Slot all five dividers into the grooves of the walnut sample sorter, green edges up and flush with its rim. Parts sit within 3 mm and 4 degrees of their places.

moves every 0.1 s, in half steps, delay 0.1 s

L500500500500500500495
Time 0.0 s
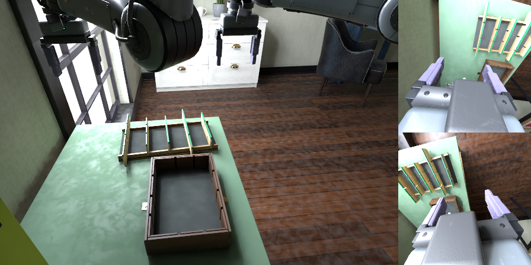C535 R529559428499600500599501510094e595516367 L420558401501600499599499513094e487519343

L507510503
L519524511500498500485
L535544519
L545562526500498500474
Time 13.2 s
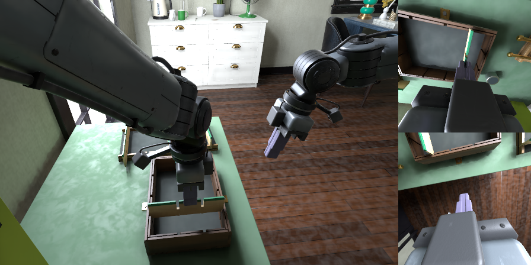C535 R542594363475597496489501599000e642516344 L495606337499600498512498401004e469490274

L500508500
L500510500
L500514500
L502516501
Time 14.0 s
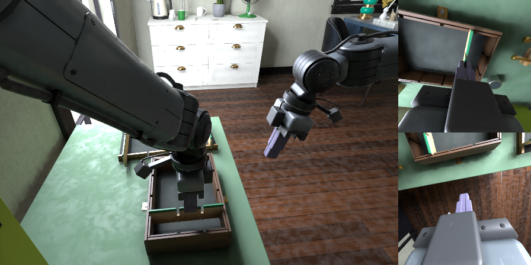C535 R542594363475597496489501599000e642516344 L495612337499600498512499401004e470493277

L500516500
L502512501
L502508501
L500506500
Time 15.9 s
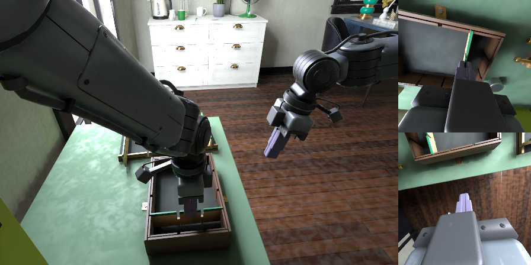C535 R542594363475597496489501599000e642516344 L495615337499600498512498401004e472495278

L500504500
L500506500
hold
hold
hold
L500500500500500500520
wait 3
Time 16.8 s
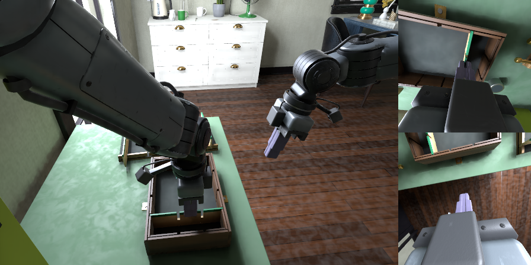C535 R542594363475597496489501599000e642516344 L495616337499600498513498401004e472495278

hold
hold
hold
hold
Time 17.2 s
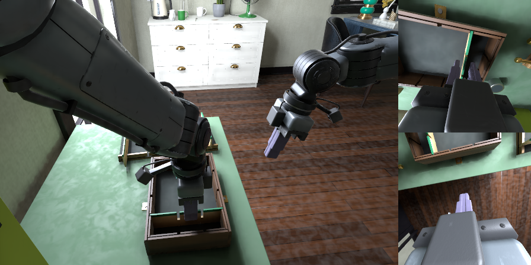C535 R542594363475597496489501599000e642516344 L495616337499600498512498401024e472495278

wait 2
L500480500
L499460502
L490454513500492500500
L478460527500482500500
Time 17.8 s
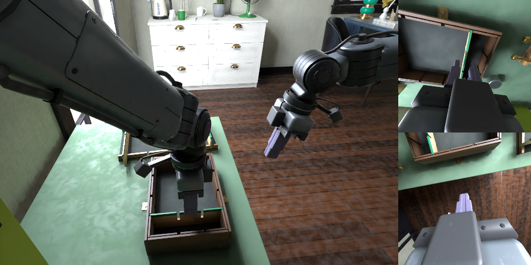C535 R542594363475597496489501599000e642516344 L494610337499600498513498401024e470493276

L468474545502474501500
L461490555500470500500
L459498558500466500500
L459500558500466500500e555536524
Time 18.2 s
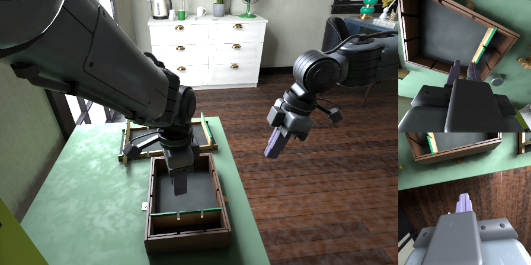C535 R542594363475597496489501599000e642516344 L487605347500600499534499406024e475494276

L458500557500466500500
L459500558500466500500
L458500557500466500500
L458500557500466500500
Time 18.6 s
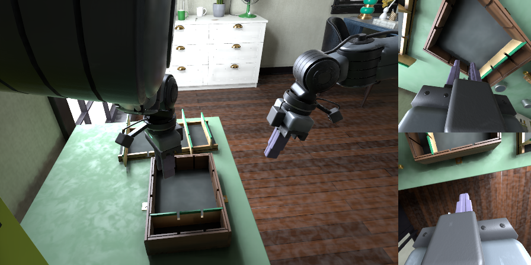C535 R542594363475597496489501599000e642516344 L478605360500600499557499418024e486502282

L459498558500466500500
L459498560500466500500
L457498559500466500500
L457498559499466502500
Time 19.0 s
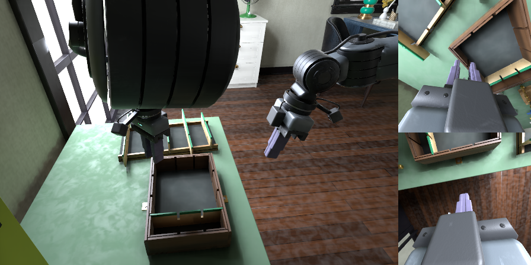C535 R542594363475597496489501599000e642516344 L468605373501600499577499436024e494510295

L458500557499466502500
L457500559500466500500
L457498559500466500500
L458498557500466500500
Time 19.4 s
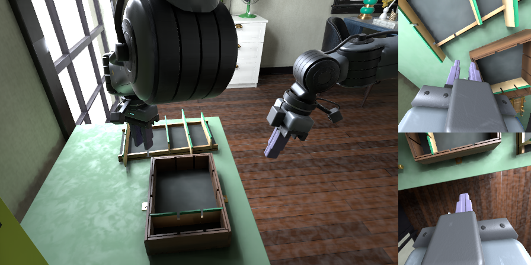C535 R542594363475597496489501599000e642516344 L459605386501600499591498459024e496516309

L456500557499466502500
L458500557499466502500
L458498557500466500500
L458498557502466501500
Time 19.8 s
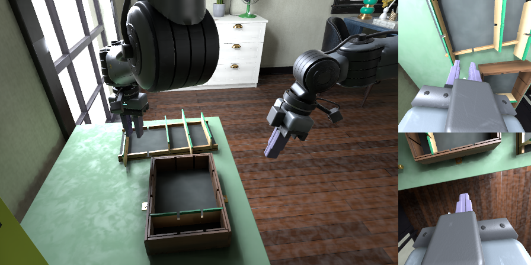C535 R542594363475597496489501599000e642516344 L450605398501600499599498484024e493519324

L457498559501466503500
L459500558499468502500
L465510552500470500500
L471524539500474500500
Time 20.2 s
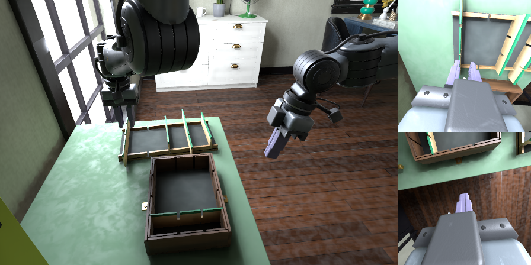C535 R542594363475597496489501599000e642516344 L441605411501600499599499510024e487520338

L482544520500484500500
L491558509
L499552502
L500534500
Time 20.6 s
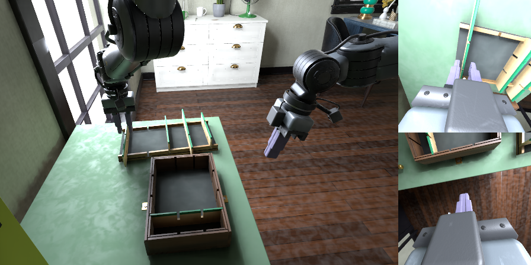C535 R542594363475597496489501599000e642516344 L437616415502600499598498520024e481518348

L500518500
hold
hold
hold
hold
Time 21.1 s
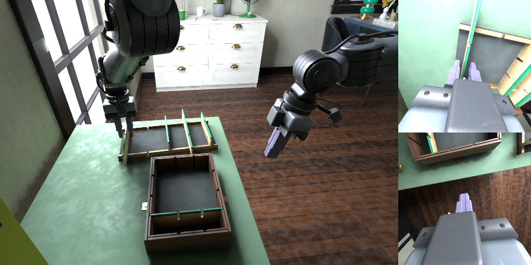C535 R542594363475597496489501599000e642516344 L437619415501600499598499520024e479517351

L500500500500500500476
hold
hold
hold
hold
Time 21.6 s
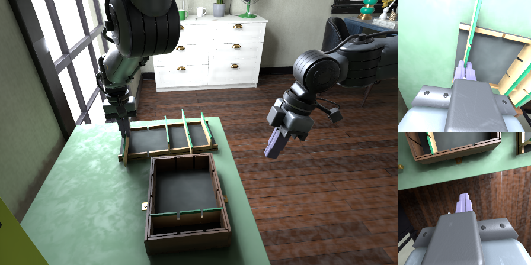C535 R542594363475597496489501599000e642516344 L437619415501600499598499520004e479517351

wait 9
L500498500
L500494500
L500490500
L500486500
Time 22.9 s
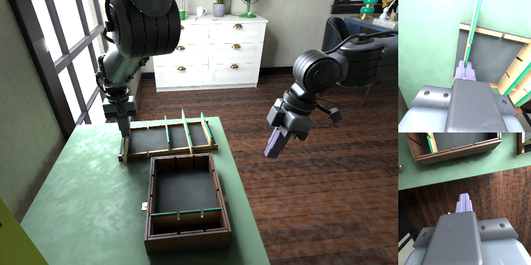C535 R542594363475597496489501599000e642516344 L437618415501600499598499520004e480517350

L501482503
L502482501
L500482500
L500484500
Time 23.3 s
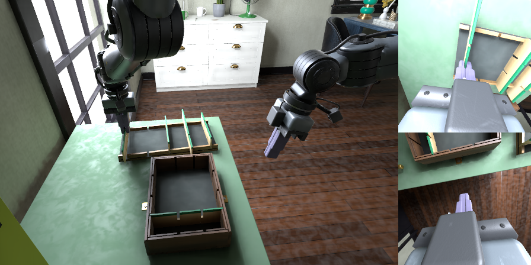C535 R542594363475597496489501599000e642516344 L437614416501600500598499520004e481518348

L500488500
L500494500
hold
L499498502
hold
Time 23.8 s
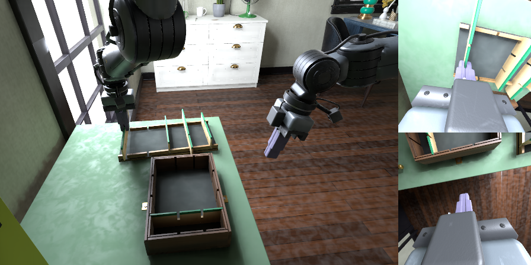C535 R542594363475597496489501599000e642516344 L437612415501600499598499520004e482518347

hold
L498480499
L502458496
L517454483
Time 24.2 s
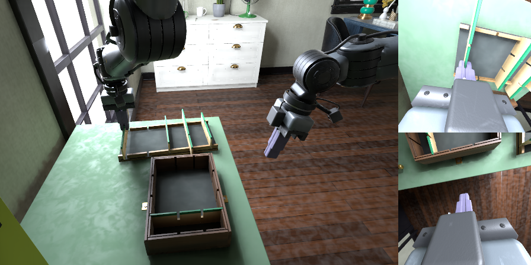C535 R542594363475597496489501599000e642516344 L437610416501600500598499520004e482518347

L533460467
L551478449500502500500
L565494437
L569500433498502499500
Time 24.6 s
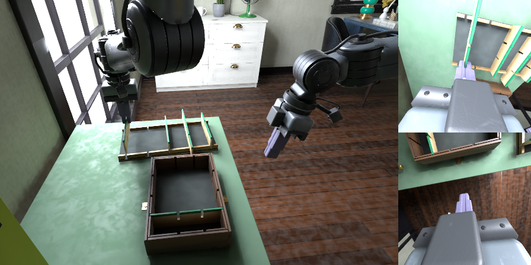C535 R542594363475597496489501599000e642516344 L444601409501600500598499519004e490520336

L569500433498502499500
L566500434500502500500
L569500433500504500500
L569500433
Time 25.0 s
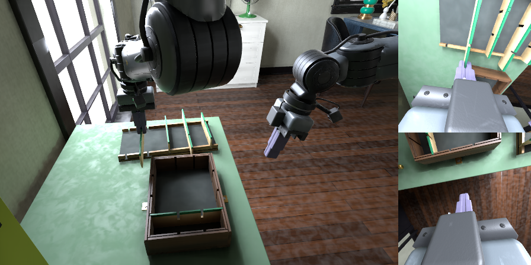C535 R542594363475597496489502599000e642516344 L459601394501600500598499518004e500518319

L568500435e535474430
L565500436501502498500
L566500434
L566500434500502500500
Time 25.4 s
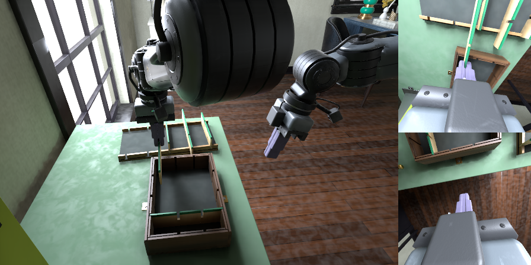C535 R542594363475597496489502599000e642516344 L474601379501600500599499516004e507512302

L566500434
L566500434500502500500
L565500436500504500500
L558504443
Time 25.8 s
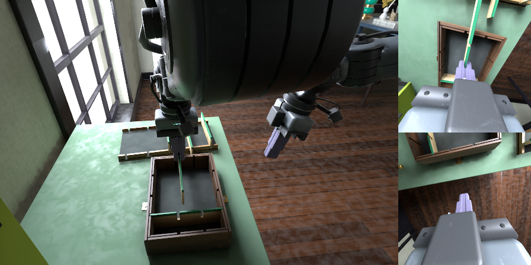C535 R542594363475597496489502599000e642516344 L489601364501600500599499515004e508504287

L547510456498502499500
L528518473
L511524490
L504516497
